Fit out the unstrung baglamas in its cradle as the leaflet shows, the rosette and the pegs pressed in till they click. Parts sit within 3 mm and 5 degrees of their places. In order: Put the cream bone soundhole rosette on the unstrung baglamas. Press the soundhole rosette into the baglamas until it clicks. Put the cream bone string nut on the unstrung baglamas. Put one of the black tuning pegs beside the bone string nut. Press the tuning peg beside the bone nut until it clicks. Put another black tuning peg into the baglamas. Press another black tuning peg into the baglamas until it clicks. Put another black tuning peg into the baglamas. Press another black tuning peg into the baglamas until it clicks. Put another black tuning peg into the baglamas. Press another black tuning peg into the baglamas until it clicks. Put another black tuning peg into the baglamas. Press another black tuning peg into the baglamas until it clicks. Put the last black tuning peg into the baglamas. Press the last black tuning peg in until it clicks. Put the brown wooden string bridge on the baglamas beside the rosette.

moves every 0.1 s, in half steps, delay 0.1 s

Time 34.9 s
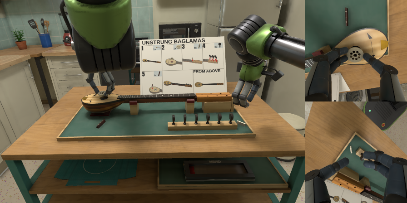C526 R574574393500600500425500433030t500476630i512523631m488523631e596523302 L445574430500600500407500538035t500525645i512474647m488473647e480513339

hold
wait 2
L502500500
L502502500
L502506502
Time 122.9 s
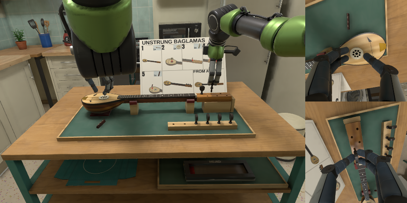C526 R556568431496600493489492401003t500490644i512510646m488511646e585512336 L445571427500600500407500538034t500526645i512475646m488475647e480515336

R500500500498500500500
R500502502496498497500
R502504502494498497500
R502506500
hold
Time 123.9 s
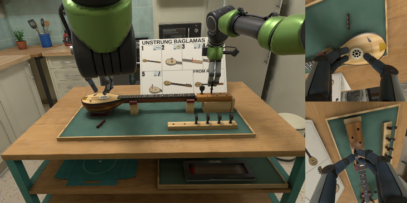C526 R556569432498599490490490401003t500490644i512510646m488511646e584511338 L445571427500600500407500538034t500526645i512475646m488475647e480515336

R500500498500504500500
R500502498
R500502498500504500500
R501504496
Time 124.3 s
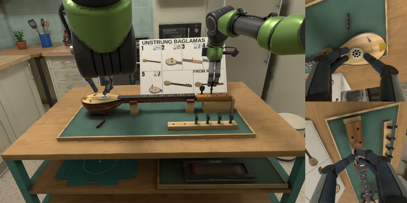C526 R556569432498599490488490401003t500490644i512510646m488511646e584511338 L445571427500600500407500538034t500526645i512475646m488475647e480515336

R501504496
R501506496
Rm500493497
R500506498
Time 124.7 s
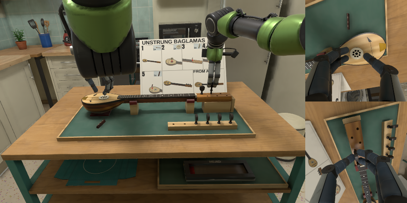C526 R556570432498599490487490401003t500490644i512510646m488511646e584511338 L445571427500600500407500538034t500526645i512475646m488475647e480515336

R500506498
R502508498
R503508496
hold
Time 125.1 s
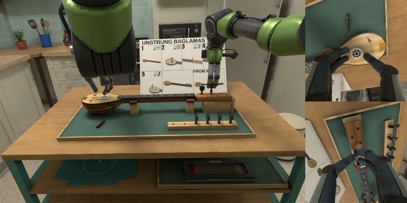C526 R555571432498599490487490401003t500490644i512510646m488510646e584511338 L445571427500600500407500538034t500526645i512475646m488475647e480515336

R503506496
hold
hold
R502502498
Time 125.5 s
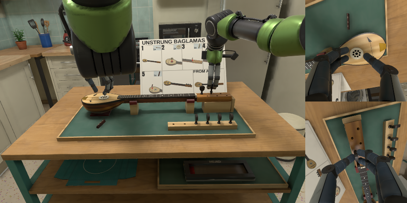C526 R556572432498599490487490401003t500490644i512510646m488510646e584511338 L445571427500600500407500538034t500526645i512475646m488475647e480515336

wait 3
Rt500503499i500498500m500497499
Rt500499500i500499500m500499500
Rt500498500i500501500m500502500
Rt500497500i500503500m500503500
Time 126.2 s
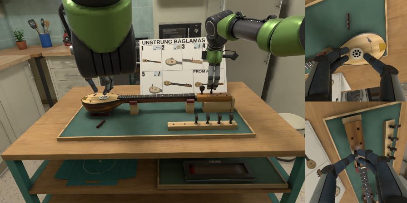C526 R556572432498599490487490401005t500489645i512510646m488511646e584511338 L445571427500600500407500538034t500526645i512475646m488475647e480515336

hold
hold
R503494496502498500500t500498500
R503488496504496501500i500501500m500501500
R503480496506492499500t500498501i500501500
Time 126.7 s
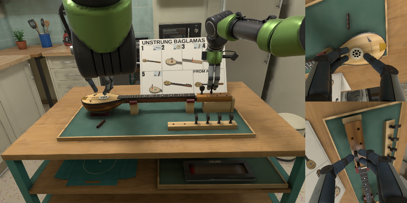C526 R556572432498599490487490401010t500486644i512513646m488514646e584511338 L445571427500600500407500538034t500526645i512475646m488475647e480515336

R503474496511488498500i500501500
R503474496513486496500t500499501
R503476494515484497500i500501500
R505480495513488498500
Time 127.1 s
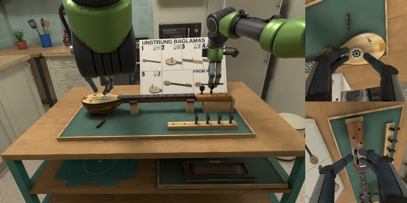C526 R556568432500600496494496400013t500484645i512514646m488514646e585513334 L445571427500600500407500538034t500526645i512475646m488475647e480515336

R505488495506492499500
Rm500501501
hold
Rt500505500i500496500m500496500
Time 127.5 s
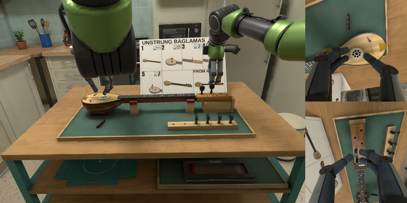C526 R556567431500600500498500400013t500484646i512515646m488514646e585514332 L445571427500600500407500538034t500526645i512475646m488475647e480515336

R500498498m500495500
Rt500505500i500496500m500495500
Rt500505500i500495500m500495500
Rt500505500m500495500
